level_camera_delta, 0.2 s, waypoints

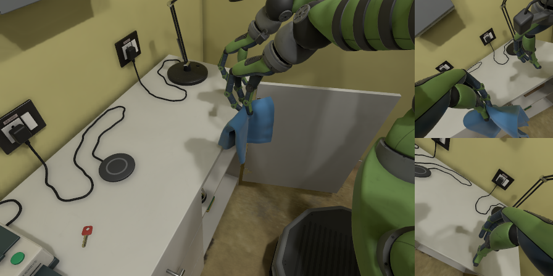R 98 464 722, 7 100 -3, -91 7 41, 40, tips 15 14 147, 23 68 144, 6 68 144. L 96 403 503, 0 100 0, 89 0 -45, 1, tips 8 -28 146, 24 -41 142, 5 -47 146. Camera 1379, 0 72 70, 100 0 0

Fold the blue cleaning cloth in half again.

R500500500500500500499t500500500i500500500m500500500 L506508499500496500499t508464495i493516491m500516492
